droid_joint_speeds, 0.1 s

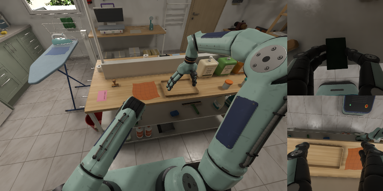R joints -2 17 -7 91 -43 84 -113, 563 -360 1095, 0 0 -100, 0 100 0, 152, tips 0 -92 177, 15 90 178, -15 90 178. L joints -41 91 -33 87 -6 -7 138, 665 -16 585, 44 0 -90, 0 -100 0, 48, tips 0 38 177, 15 -32 178, -15 -33 179. Torso joints 499. Camera 50 -13 1586, 68 -11 -72, -16 -99 0

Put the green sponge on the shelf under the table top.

[0.00, 0.00, 0.00, 0.00, 0.00, 0.00, 0.00, 0.00, 0.000, 0.000, 0.000, 0.000, 0.000, 0.000, 0.000, 0.000, 0.000, 0.34, 0.12, 0.19, -0.52, -0.22, 0.44, -0.25, 0.78, 0.000, 0.000, 0.000, 0.000, 0.000, 0.000, 0.000, 0.000, 0.000, 0.001]
